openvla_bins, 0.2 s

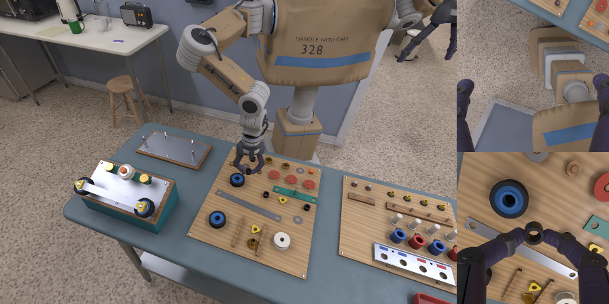R 72 68 883, 0 71 71, 100 -2 2, 15, tips 0 -15 146, 0 17 146. L 574 -278 717, 0 70 71, -99 8 -8, 126, tips 0 75 146, 0 -74 147. Base. Camera 1653, 0 -70 -71

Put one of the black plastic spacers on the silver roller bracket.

115 108 137 128 137 137 1 128 128 128 128 128 128 128 128 128 128 128 128 255 128 128 128 128 128 128 128 128 128
